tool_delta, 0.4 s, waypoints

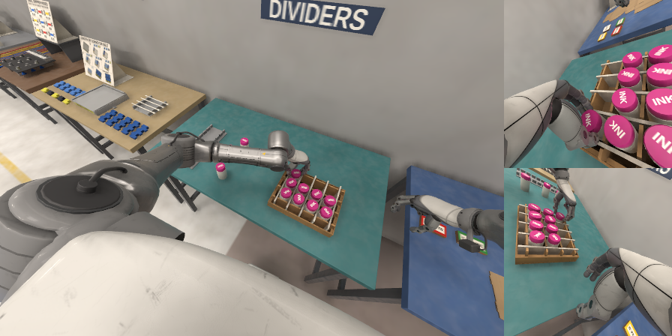R 517 562 200, 0 100 0, -26 0 96, 55, tips 13 15 134, 26 86 136, 7 87 135, -11 43 71. L 205 645 447, 0 100 -2, -97 0 -25, 43, tips 14 -20 134, 26 -79 135, 7 -80 135, -11 -46 60. Base. Camera 734, 0 80 59, 100 0 0

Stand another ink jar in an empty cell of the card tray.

R500501500500501500501t500500500i500500500m500499500r499500499 L501500460500499500513t499506500i500492500m500492500r500504509 B500500499
